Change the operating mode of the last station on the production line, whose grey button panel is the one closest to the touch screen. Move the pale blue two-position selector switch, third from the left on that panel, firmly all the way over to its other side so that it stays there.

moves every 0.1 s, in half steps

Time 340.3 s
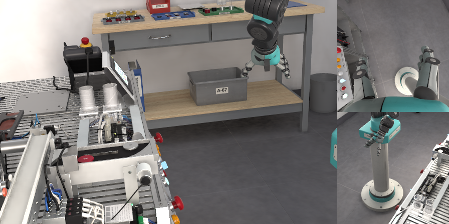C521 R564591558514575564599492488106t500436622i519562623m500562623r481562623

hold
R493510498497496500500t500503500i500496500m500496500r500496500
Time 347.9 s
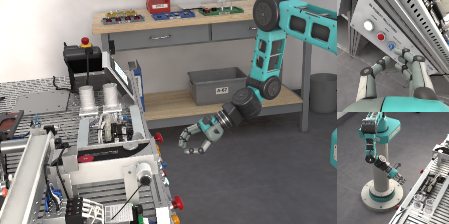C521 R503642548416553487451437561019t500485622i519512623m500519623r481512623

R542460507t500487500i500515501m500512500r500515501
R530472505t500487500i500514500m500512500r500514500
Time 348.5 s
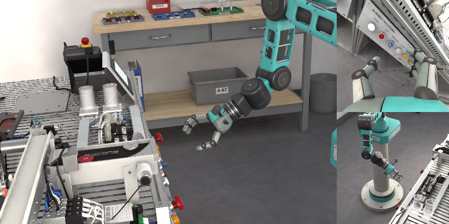C521 R509637548416553487451437560059t500464622i519535623m500539624r481535623

Rm500502500
Rm500499500
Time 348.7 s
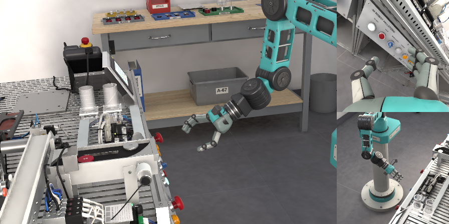C521 R509637548416553487451437560063t500462622i519537623m500540624r481537623

Rm500498500
hold
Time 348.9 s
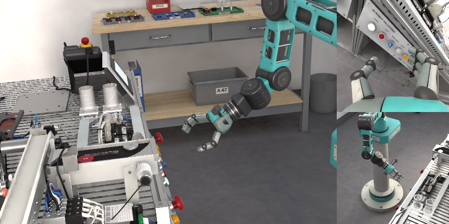C521 R509637548416553487451437560063t500461622i519537623m500539624r481537623

hold
hold
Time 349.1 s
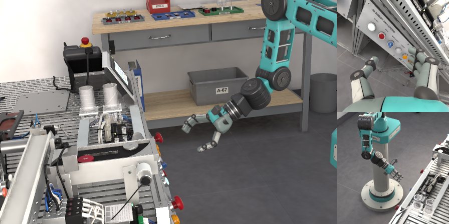C521 R509637548416553487451437560062t500461622i519537623m500538624r481537623

hold
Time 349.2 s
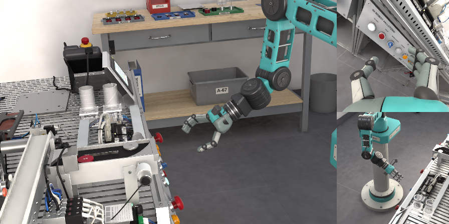C521 R509637548416553487451437560062t500461622i519537623m500538624r481537623

hold
hold
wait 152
done
